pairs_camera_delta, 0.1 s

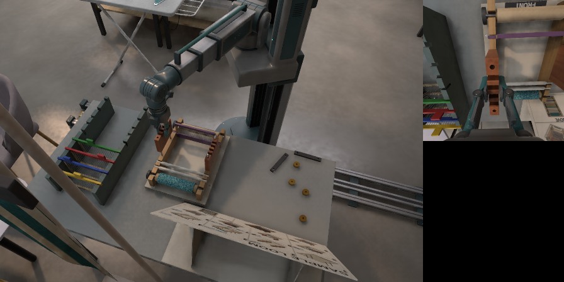R -190 -37 1186, 1 59 81, 95 25 -19, 18. Base. Camera 1109, -1 -59 -81

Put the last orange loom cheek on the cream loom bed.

position x=+0 y=+19 z=+26 rotation rx=-0.1 ry=+0.0 rz=+0.0 grip=-18 | base forward=+0 left=+0 turn_left=+0.0
